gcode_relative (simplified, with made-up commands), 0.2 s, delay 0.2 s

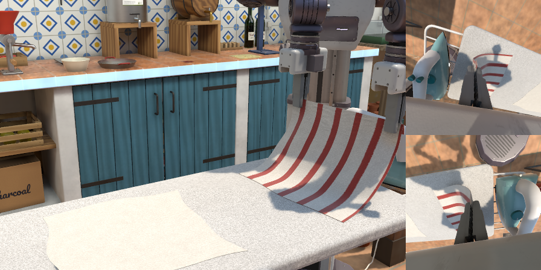R 428 -37 1010, 2 -1 -100, -78 63 -2, 3. L 578 146 1009, 1 -2 -100, 77 -63 2, 3. Camera 1465 15 1269, -92 -25 -30, -26 97 0

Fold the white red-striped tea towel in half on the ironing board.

T1 G91 G1 X4.0 Y-3.3 Z-16.3 A0.4 B0.1 C-0.5 S4.6
T2 G91 G1 X4.6 Y-3.2 Z-15.6 A-0.1 B-1.5 C0.0 S4.1
